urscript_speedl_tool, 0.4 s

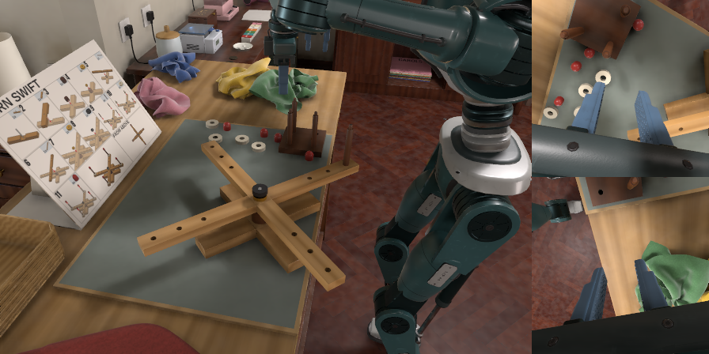R 134 403 1132, -1 100 0, -98 -1 18, 34. L 40 437 962, 0 100 0, 0 0 -100, 36. Base. Camera 645, 0 59 80, 100 0 0

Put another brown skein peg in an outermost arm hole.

speedl(in_tool([-0.221, 0.079, -0.014, 0.00, 0.00, 0.53]), a=5) # right
rq_move(177) # right
speedl(in_tool([0.046, -0.054, 0.112, 0.01, 0.00, -0.09]), a=5) # left
rq_move(171) # left
set_base([0.000, 0.000, 0.000])
